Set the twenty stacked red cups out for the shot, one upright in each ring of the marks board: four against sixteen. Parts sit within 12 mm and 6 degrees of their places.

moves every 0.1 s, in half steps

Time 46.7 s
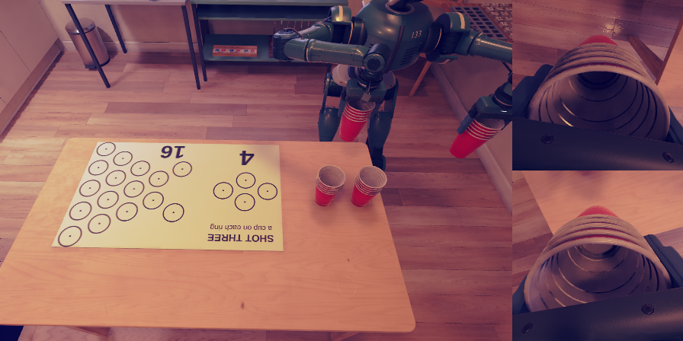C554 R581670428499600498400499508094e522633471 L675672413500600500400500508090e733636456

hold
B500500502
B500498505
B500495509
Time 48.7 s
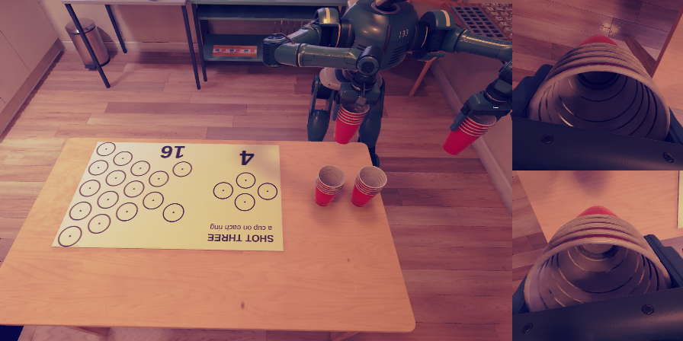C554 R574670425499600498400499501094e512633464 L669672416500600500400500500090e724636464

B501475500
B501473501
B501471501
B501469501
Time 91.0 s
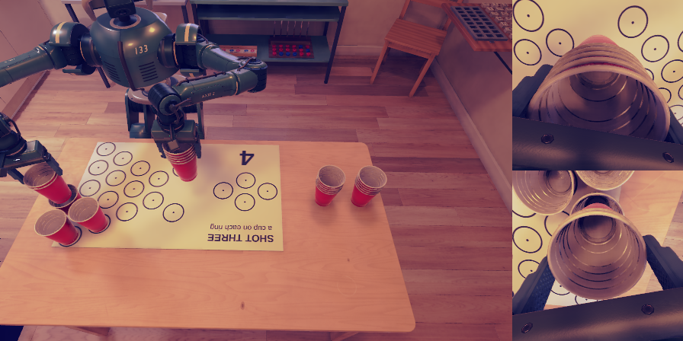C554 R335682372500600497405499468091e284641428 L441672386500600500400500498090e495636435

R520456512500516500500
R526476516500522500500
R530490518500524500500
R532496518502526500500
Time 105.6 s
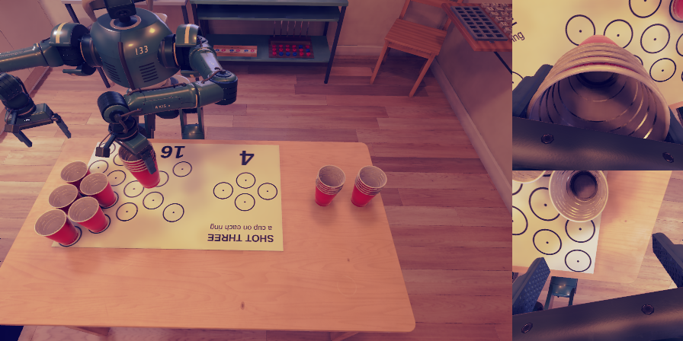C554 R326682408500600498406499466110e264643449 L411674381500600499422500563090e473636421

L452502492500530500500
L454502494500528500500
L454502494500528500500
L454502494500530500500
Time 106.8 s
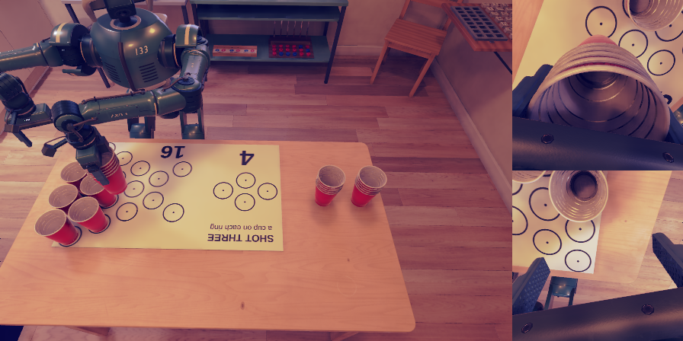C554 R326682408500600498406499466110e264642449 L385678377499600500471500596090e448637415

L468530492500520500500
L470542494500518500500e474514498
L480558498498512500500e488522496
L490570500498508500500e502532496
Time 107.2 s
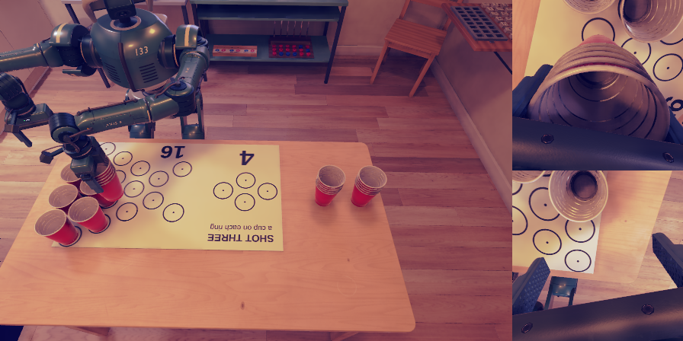C554 R326682408500600498406499466110e264643449 L380688376500600500482500598090e442641414

L498576500e508538496
L502578500e506540496
L500576500e504538498
L500574502
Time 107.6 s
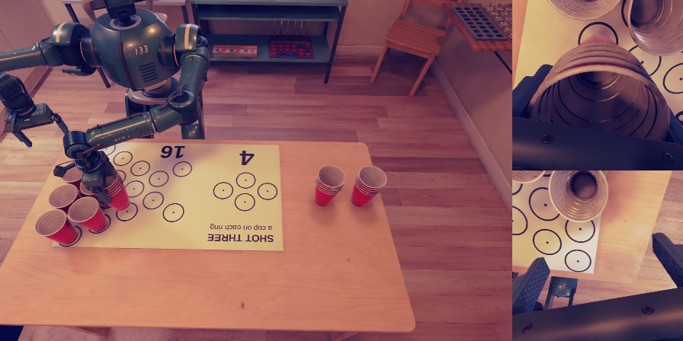C554 R326682408500600498406499466110e264642449 L380704376500600500483500599091e443649413

L500566500
L500558498
L500544498
L500532500
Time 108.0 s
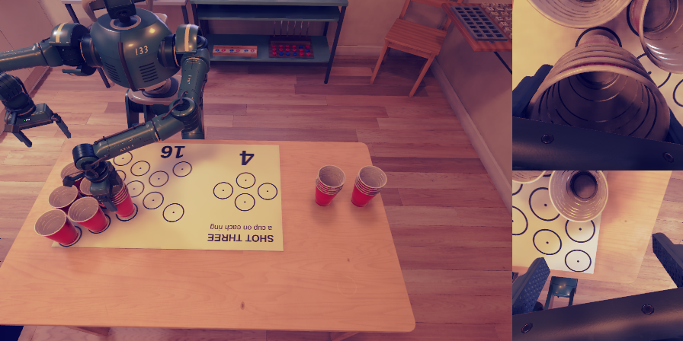C554 R326682408500600498406499466110e264642449 L380716376500600500483500599091e443655413

L500522500
L500516500
L500508500
hold
L500504500
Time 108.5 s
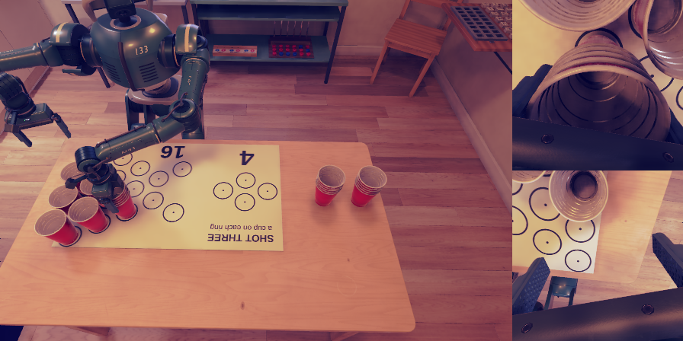C554 R326682408500600498406499466110e264642449 L380718376499600499483501599091e443657413

hold
L500504500502500500514
L500504500502500500509
L500502500500500500500
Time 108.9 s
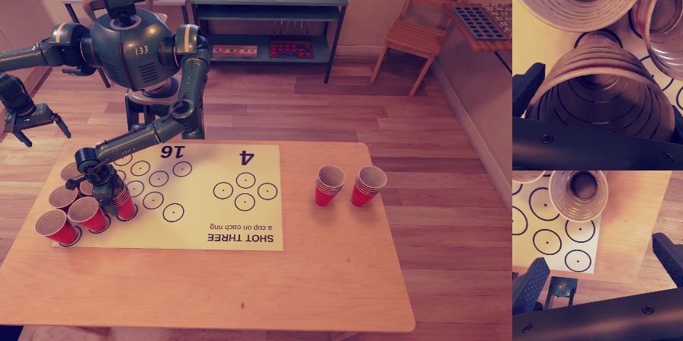C554 R326682408500600498406499466110e264642449 L380719376500600500483500599101e443658413

hold
hold
hold
L500492500
L500482500
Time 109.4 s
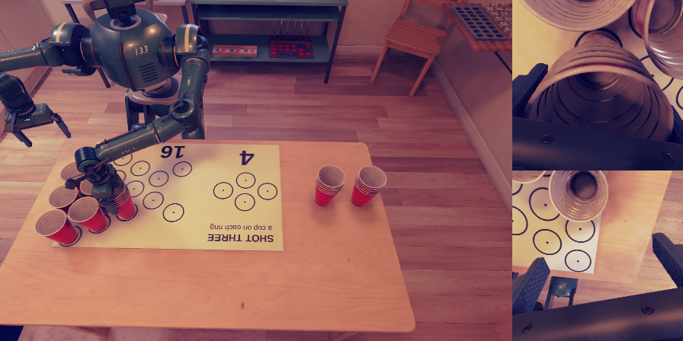C554 R326682408500600498406499466110e264642449 L380718376500600500483500599101e443657413

L500476500
L500474498
L500476498
L498480500
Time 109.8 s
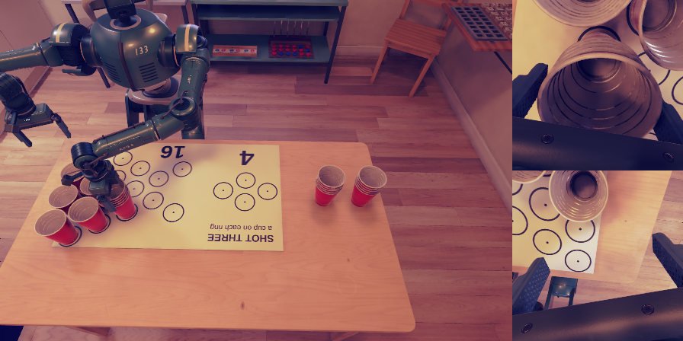C554 R326682408500600498406499466110e264642449 L380712376500600500483500599101e443655413

L498488502
hold
hold
hold
L500502500500500500497
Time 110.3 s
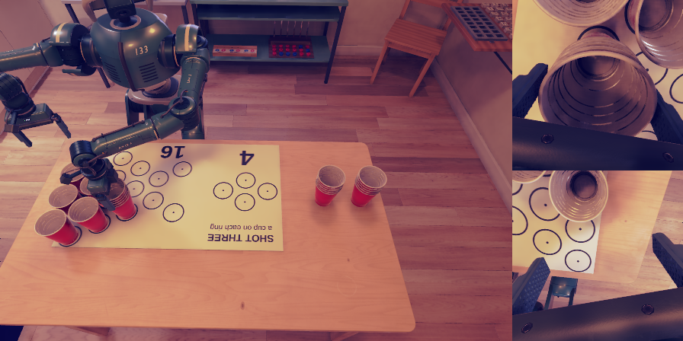C554 R326682408500600498406499466110e264642449 L380711376499600500483500599100e443654413

L500504500500500500496
L500504500500500500497
hold
L500500500500500500497
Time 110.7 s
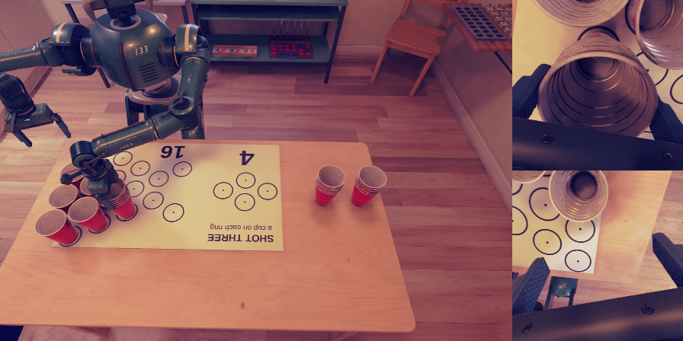C554 R326682408500600498406499466110e264642449 L380712376499600500483500599094e443655413

hold
hold
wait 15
L500496500
L500492500
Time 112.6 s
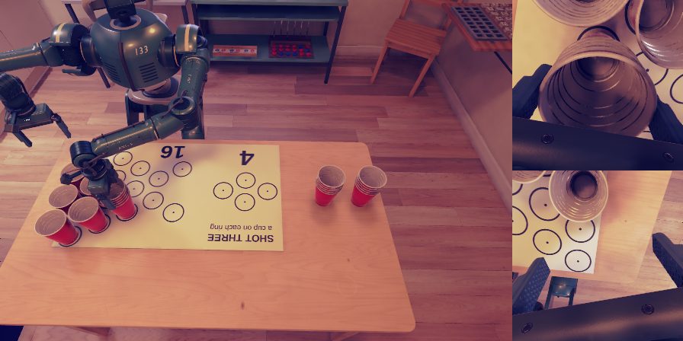C554 R326682408500600498406499466110e264642449 L380711376499600500483500599093e443654413

L500488500
L500486500
L500486498e496484498
L498488498
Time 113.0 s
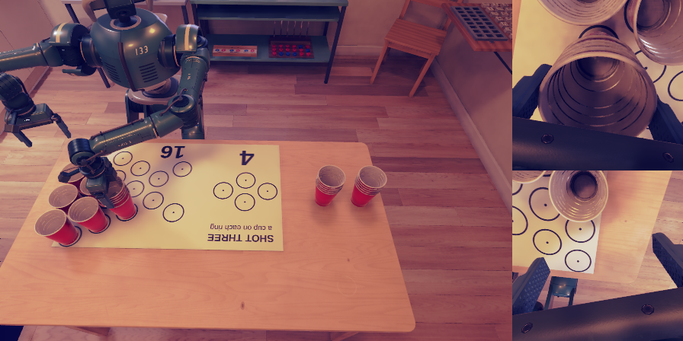C554 R326682408500600498406499466110e264642449 L380709375500600500483500599093e443652413

hold
L500496502
hold
hold
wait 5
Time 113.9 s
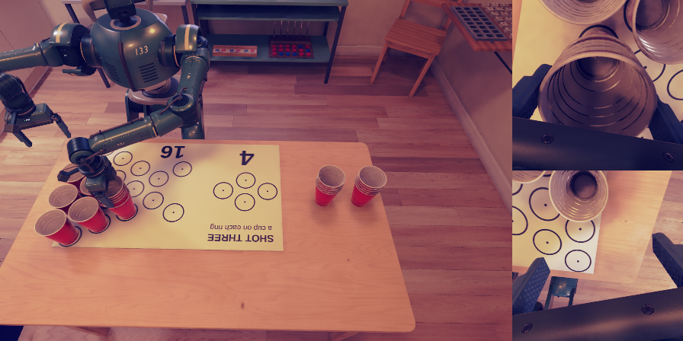C554 R326682408500600498406499466110e264642449 L380708376499600500483500599093e443652413

L498492498
L498482498
L498468500
L500458502
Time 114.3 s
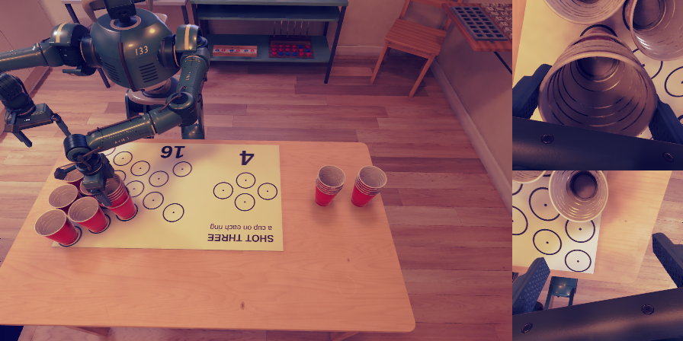C554 R326682408500600498406499466110e264642449 L380703376499600500483500599093e443650413

L500450500
L500444500
L502442502
L502442502
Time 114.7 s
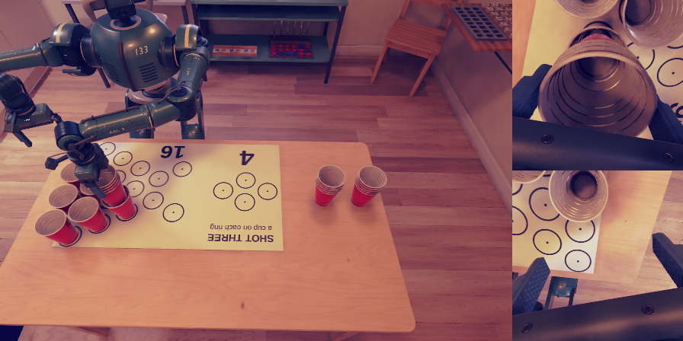C554 R326682408500600498406499466110e264642449 L380692376499600500483500599093e442645413

L502444502
L498446502500498500500
L500454506500492500500
L502464512500488500500e502474502
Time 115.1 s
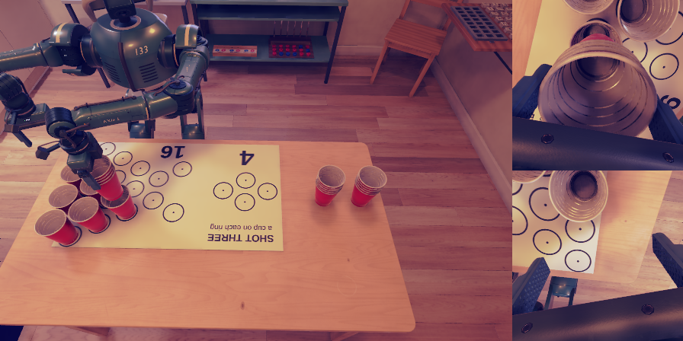C554 R326682408500600498406499466110e264642449 L380681377499600500479500598093e442639414

L502478516500484500500
L502488518500482500500
L500498522500480500500
L500498524500478500500
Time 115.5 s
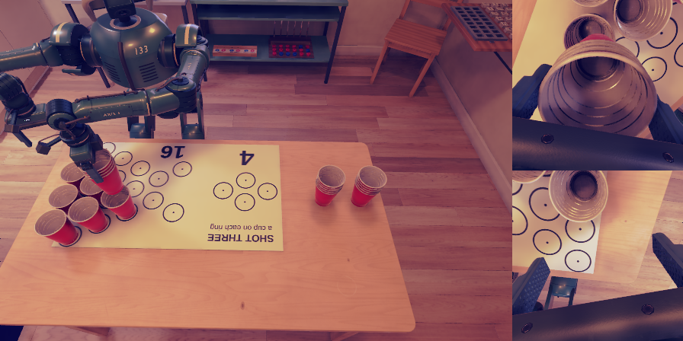C554 R326682408500600498406499466110e264642449 L380679381499600499466500594093e444637414

L498500528502478500500
L500500528502476500500
L500502528500476500500
L500500526500476500500
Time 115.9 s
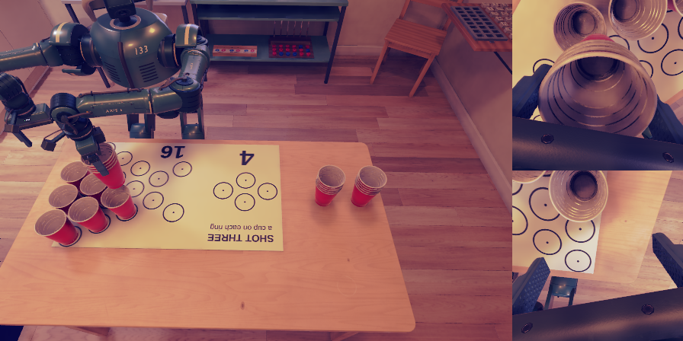C554 R326682408500600498406499466110e264642449 L379679387500600499450500587093e447637414

L500500526500474500500
L500500528500474500500
L500500528500476500500
L500500526502476500500e508492502
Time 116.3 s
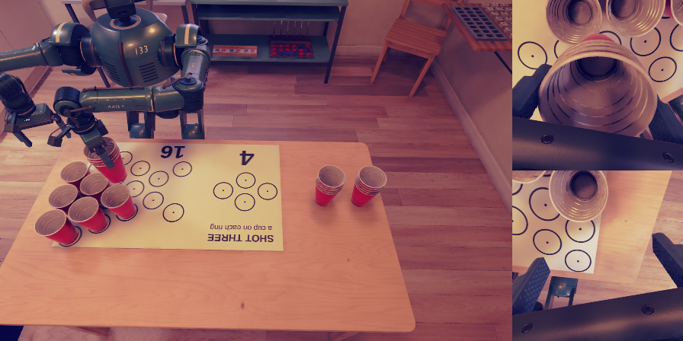C554 R326682408500600498406499466110e264642449 L379679393500600499435500576093e449637415

L500500524502476500500
L500500524500476500500
L498504524500478500500
L498510524500480500500
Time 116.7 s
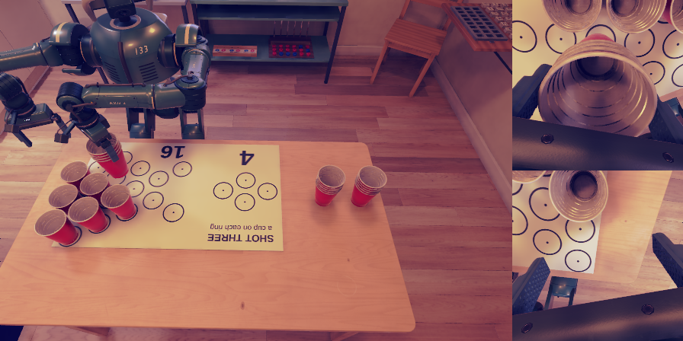C554 R326682408500600498406499466110e264642449 L379680398500600500423500564093e451636415

L500524522500484500500
L502538518500486500500
L502550510
L500560504
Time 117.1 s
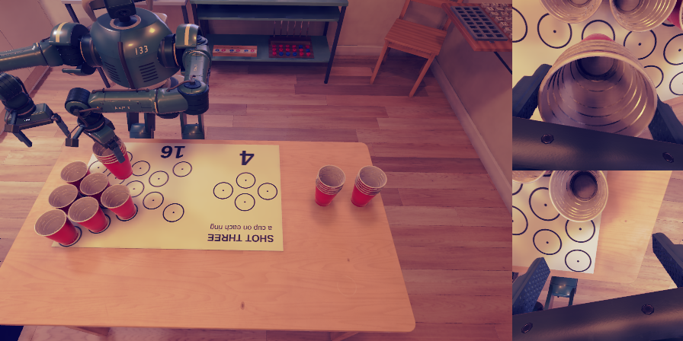C554 R326682408500600498406499466110e264642449 L379688401500600499418500557093e452639415

L500564500
L500566500e502528498
L500566500e502526498
L500564500
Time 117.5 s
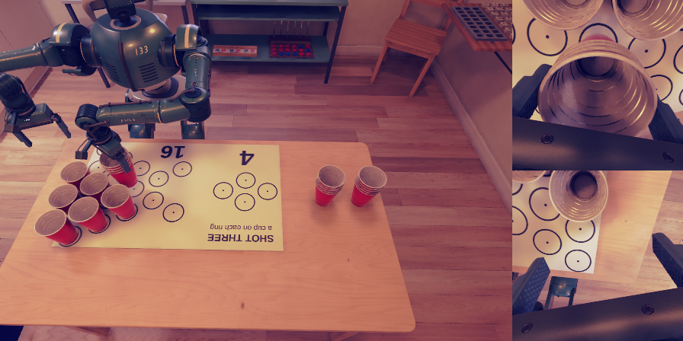C554 R326682408500600498406499466110e264642449 L379702401500600500418500558093e453646414

L502558502
L502552500
L500538500
L500528500
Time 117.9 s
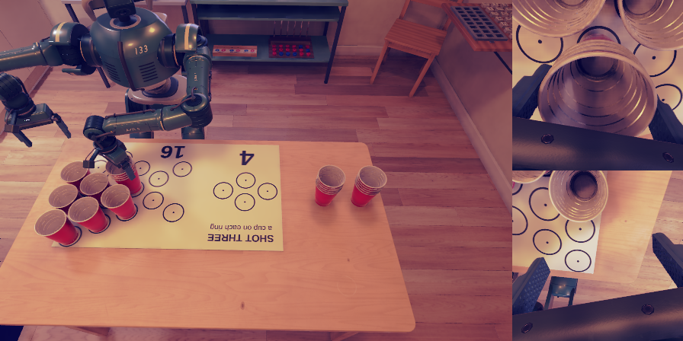C554 R326682408500600498406499466110e264642449 L379712401500600500418500558093e453652414

L500518498
L500516498
hold
hold
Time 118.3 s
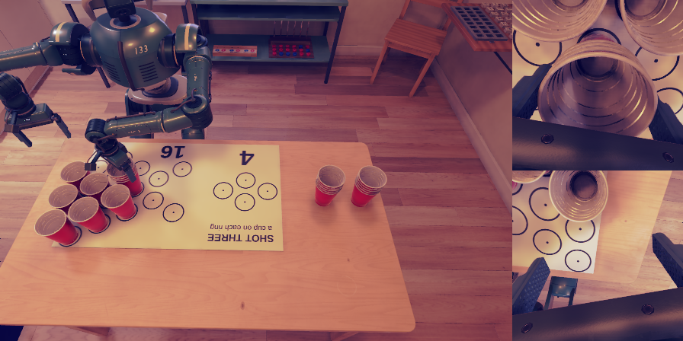C554 R326682408500600498406499466110e264642449 L379715401500600499418500558093e453653414

L500502500500500500508
hold
hold
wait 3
L500494500
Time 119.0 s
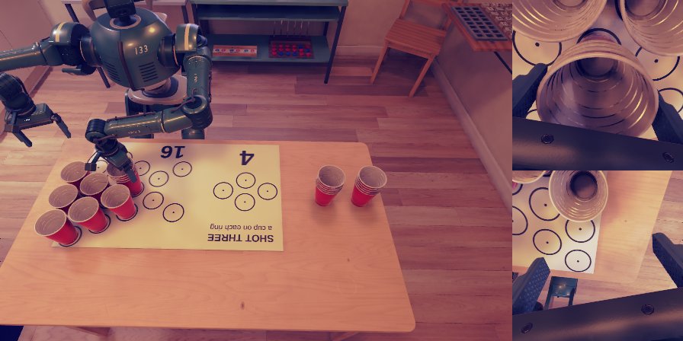C554 R326682408500600498406499466110e264642449 L379715401500600500418500558101e453654414

L498488500
L498484500
L498488500
L500494500
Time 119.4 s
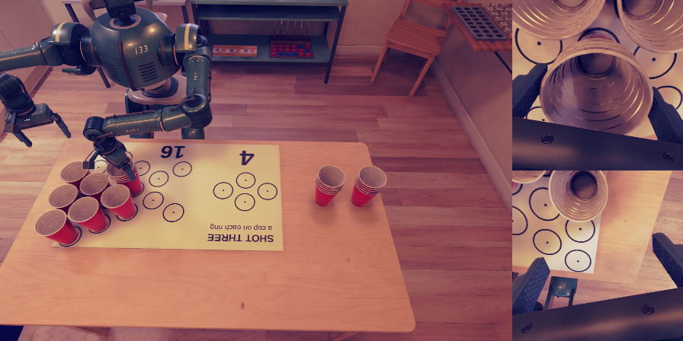C554 R326682408500600498406499466110e264642449 L379713401500600499418500558101e453652414

L500498500
hold
hold
L500500500500500500497
L500500500500500500496
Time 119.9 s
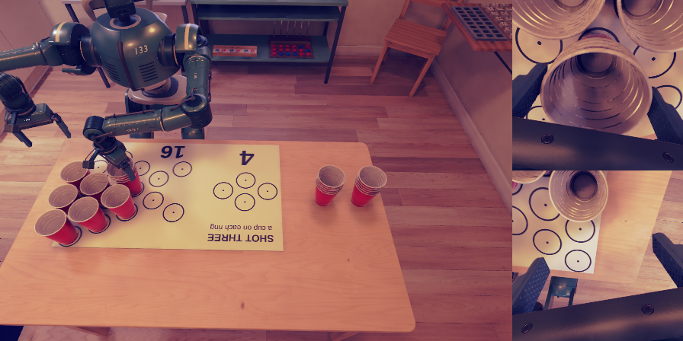C554 R326682408500600498406499466110e264642449 L379712401500600499418500558101e453652414

hold
L500500500500500500497
hold
L500500500500500500497
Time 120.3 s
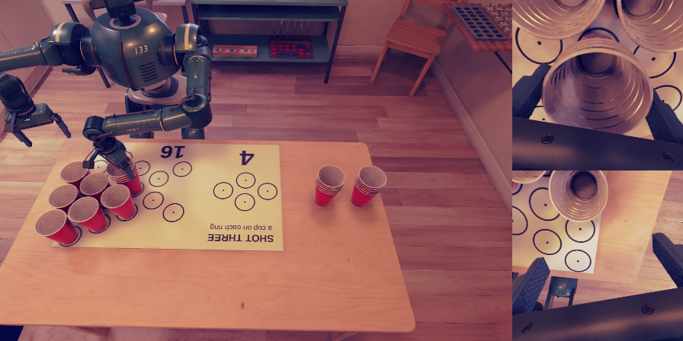C554 R326682408500600498406499466110e264642449 L379712401500600499418500558094e453652414

hold
hold
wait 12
L500496500
L500492500
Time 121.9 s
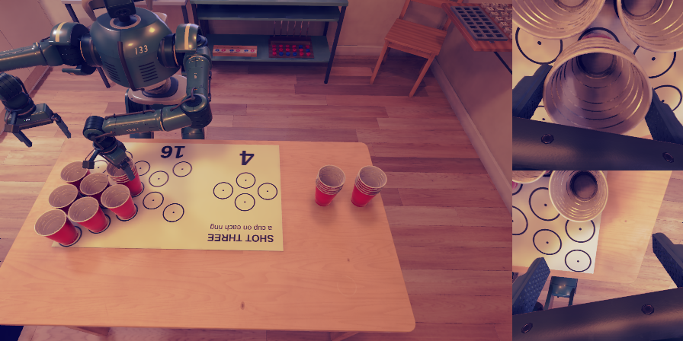C554 R326682408500600498406499466110e264642449 L379712401500600500418500558092e453652414

L500488500
L500488500
L500488500
L498488500
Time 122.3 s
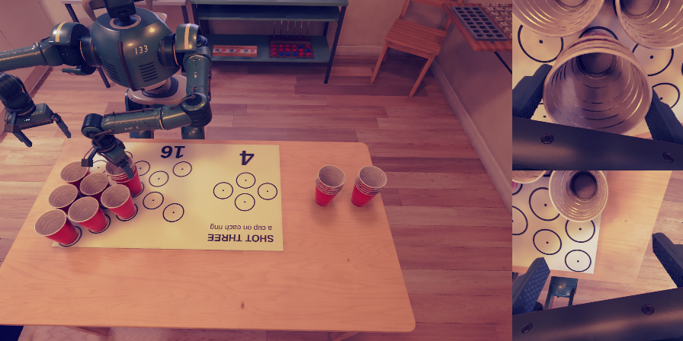C554 R326682408500600498406499466110e264642449 L379710401500600499418500558092e453651414

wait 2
L500500500
hold
L500498500
L500492500
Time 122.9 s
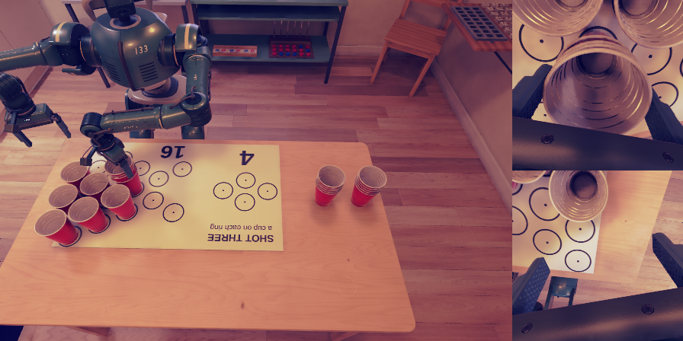C554 R326682408500600498406499466110e264642449 L378709401500600499418500558092e453651414

L502484500
L502470498
L500458496e500472502
L500448496
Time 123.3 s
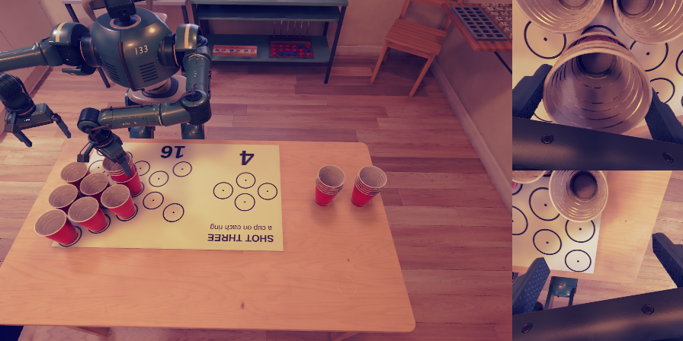C554 R326682408500600498406499466110e264642449 L379704400500600500418500558092e453647414

L500444500
L500440500
L502444500
L500444496
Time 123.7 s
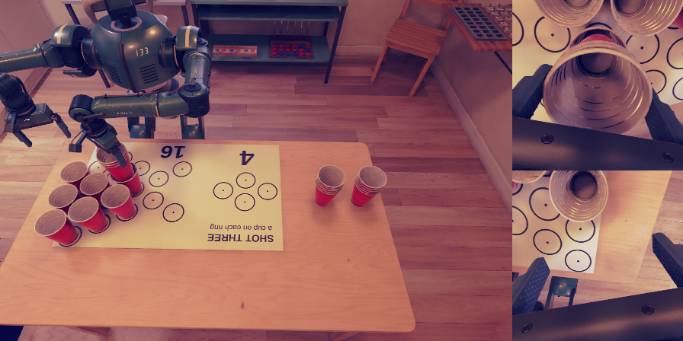C554 R326682408500600498406499466110e264643449 L379691400500600499418500558092e453641415

L500444496
L504452496500506500500
L510462494500510500500
L516476490500514500500
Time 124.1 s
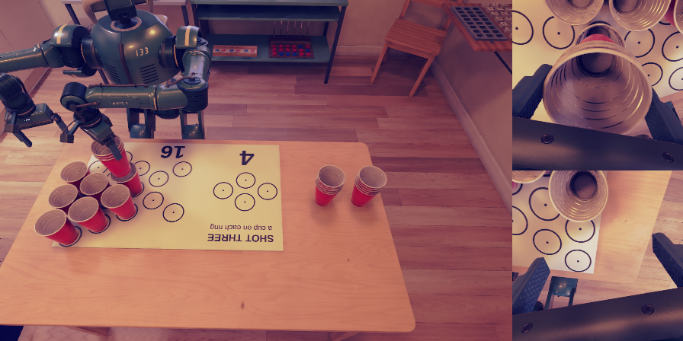C554 R326682408500600498406499466110e264643449 L380680399499600499420500561092e452637415

L518488492500518500500
L518496492500520498500e514494502
L520498490500520498500
L522500488500522500500
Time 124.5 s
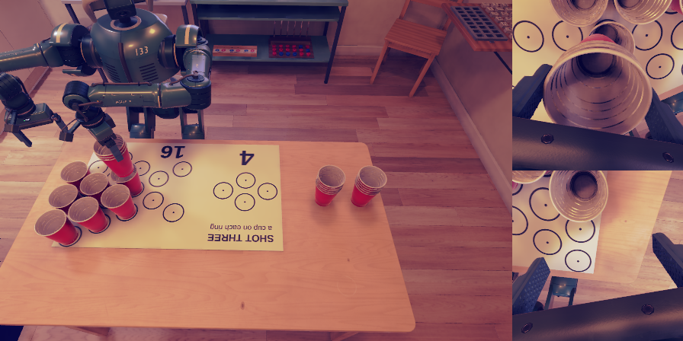C554 R326682408500600498406499466110e264642449 L384679397500600499430501571092e455636416

L524502488500524500500
L524500486500524500500
L524498488500524500500
L524500488500524500500
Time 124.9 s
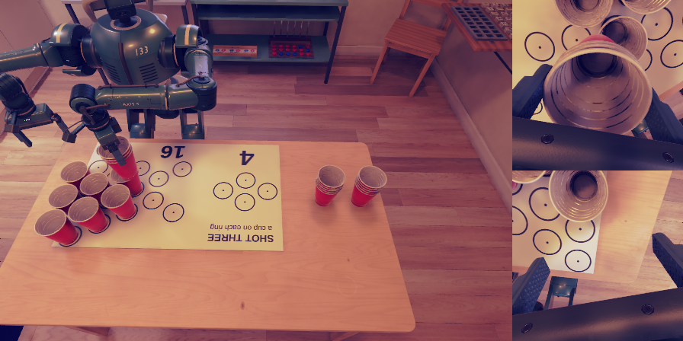C554 R326682408500600498406499466110e264642449 L389679395500600500443500582092e459637416

L526502486500524500500
L526502486500524500500
L526500484500524500500
L524498486500524500500
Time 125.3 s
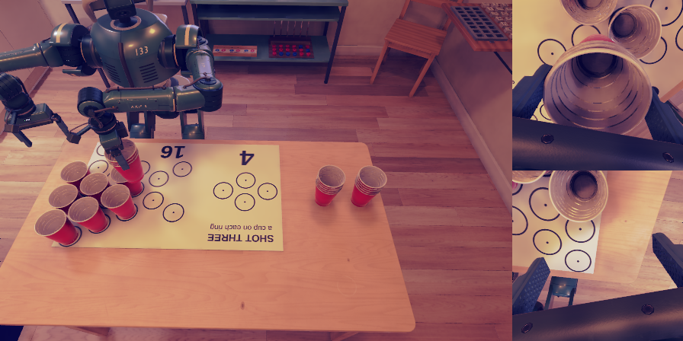C554 R326682408500600498406499466110e264642449 L395679391499600500459500591092e463638417

L524500488500522500500
L522504490500520500500
L520512490500520500500
L516526492500516500500
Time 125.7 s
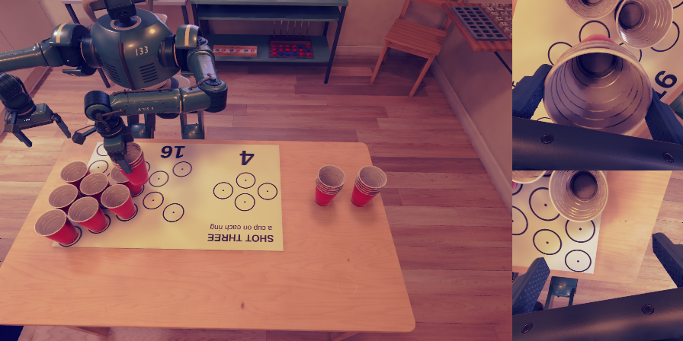C554 R326682408500600498406499466110e264642449 L400680389499600500474500596092e466640418

L512542494500512500500e514514502
L506556498
L504564500
L500568502
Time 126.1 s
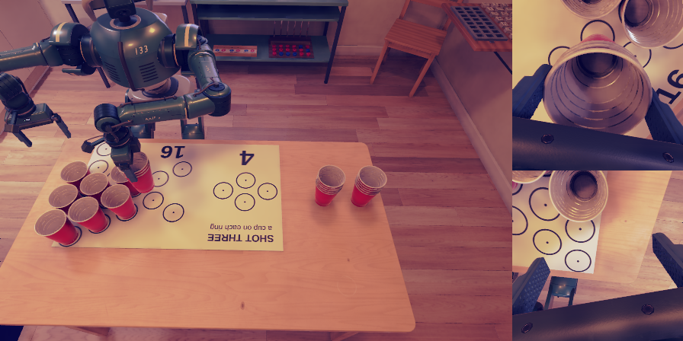C554 R326682408500600498406499466110e264642449 L402691388499600500479500598092e469645418

L498566500
L498564500
L500560500
L500554500
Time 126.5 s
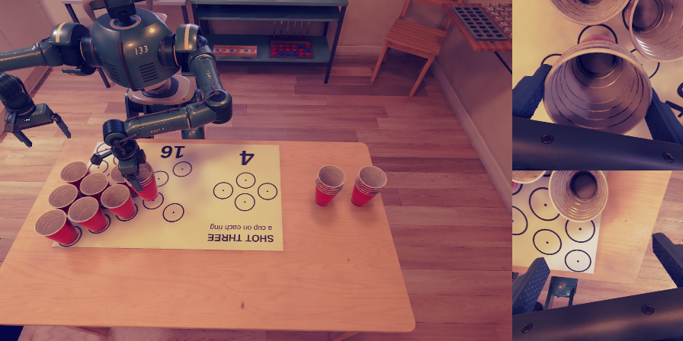C554 R326682408500600498406499466110e264642449 L402705388499600500479500598092e469652418

L500544500
L500534500
L500526498
L500522498
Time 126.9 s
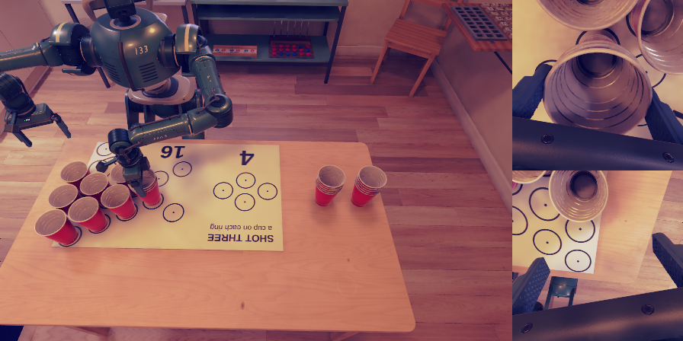C554 R326682408500600498406499466110e264642449 L402713388499600500479500598092e469656418

L500516498
L500510500
hold
hold
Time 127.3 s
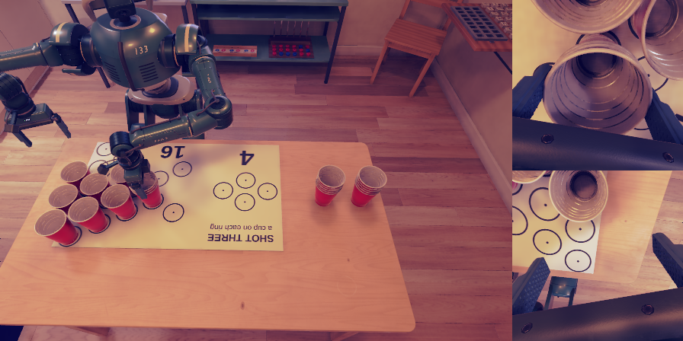C554 R326682408500600498406499466110e264642449 L402715388499600500479500598092e469657418

L502500500
L502500500500500500509e502492500
hold
hold
